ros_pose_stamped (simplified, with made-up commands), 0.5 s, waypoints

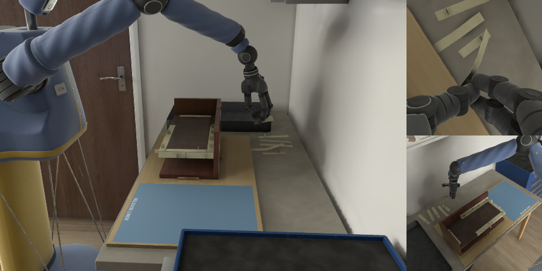R 947 43 183, 23 4 -97, 81 -55 17, 0, tips 0 -4 175, 15 6 178, -15 4 178. Base. Camera 815 -1462 649, -6 94 -34, 100 7 0
pose: {position: {x: 0.9472, y: 0.0428, z: 0.1828}, orientation: {x: 0.874, y: 0.471, z: 0.113, w: 0.035}}
gripper: {position: 0.0000}
thumb: {thumb_x: 0.0000, thumb_y: -0.0044, thumb_z: 0.1753}
index: {index_x: 0.0152, index_y: 0.0058, index_z: 0.1776}
middle: {middle_x: -0.0152, middle_y: 0.0045, middle_z: 0.1776}
base: {forward: 0.0000, left: 0.0000, turn_left: 0.000}

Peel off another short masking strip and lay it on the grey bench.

pose: {position: {x: 1.0037, y: 0.0168, z: 0.0961}, orientation: {x: 0.876, y: 0.462, z: 0.097, w: 0.096}}
thumb: {thumb_x: 0.0000, thumb_y: 0.0018, thumb_z: 0.1723}
index: {index_x: 0.0152, index_y: 0.0006, index_z: 0.1755}
middle: {middle_x: -0.0152, middle_y: -0.0017, middle_z: 0.1748}
